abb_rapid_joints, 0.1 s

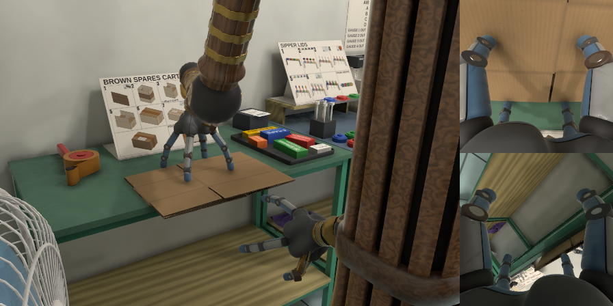R joints -36 -22 -29 75 -86 -59 113, 305 3 711, 87 0 -50, 50 0 87, 195, tips 0 -110 179, 110 0 179, 0 109 179, -110 0 179. L joints 1 19 -24 76 9 -96 -20, 635 73 830, -6 -1 -100, -73 68 4, 195, tips 0 110 179, 110 0 179, 0 -110 179, -111 0 179. Torso joints 563. Base. Camera -430 645 1296, 79 -52 -33, -54 -84 1
T_ROB_R: MoveAbsJ [-35.6,-22.3,-29.2,75.5,-85.9,-58.5,113.3], vmax, fine, tool0;
T_ROB_R: g_MoveTo 195.4;
T_ROB_R: Set_thumb [0.0,-109.6,178.9];
T_ROB_R: Set_index [109.5,0.0,178.9];
T_ROB_R: Set_middle [0.0,109.4,179.0];
T_ROB_R: Set_ring [-109.6,0.0,178.9];
T_ROB_L: MoveAbsJ [1.0,19.3,-24.1,75.5,9.3,-95.9,-20.4], vmax, fine, tool0;
T_ROB_L: g_MoveTo 195.4;
T_ROB_L: Set_thumb [0.0,109.8,178.8];
T_ROB_L: Set_index [109.8,0.0,178.8];
T_ROB_L: Set_middle [0.0,-110.0,178.9];
T_ROB_L: Set_ring [-111.0,-0.3,178.6];
Set_torso [563.4];
Set_base [0.0,0.0,0.0];

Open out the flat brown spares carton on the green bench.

T_ROB_R: Set_index [109.3,-0.1,179.0];
T_ROB_R: Set_middle [0.0,109.3,179.0];
T_ROB_R: Set_ring [-109.3,-0.1,179.0];
T_ROB_L: MoveAbsJ [0.8,19.5,-24.2,75.0,9.7,-96.4,-20.6], vmax, fine, tool0;
T_ROB_L: Set_middle [0.6,-108.6,179.5];
T_ROB_L: Set_ring [-108.6,0.6,179.5];
Set_base [-0.1,0.0,0.0];
